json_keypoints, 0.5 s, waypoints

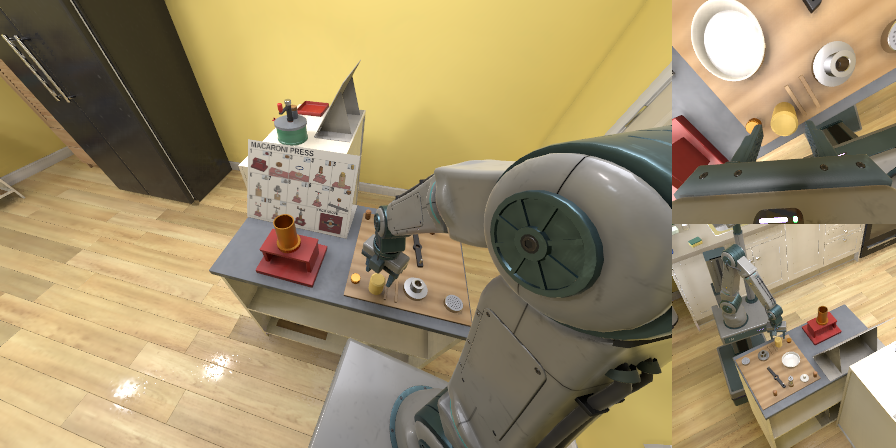R 341 194 896, 0 0 -100, -35 -94 0, 60. Camera -4 181 1465, 62 26 -74, 39 -92 0
{"arm": {"points": [341.3, 194.2, 1015.6, 355.0, 231.7, 895.6, 327.1, 156.7, 895.7]}}

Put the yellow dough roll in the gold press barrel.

{"arm": {"points": [340.1, 193.1, 992.7, 353.9, 230.8, 872.8, 325.9, 155.8, 872.7]}}
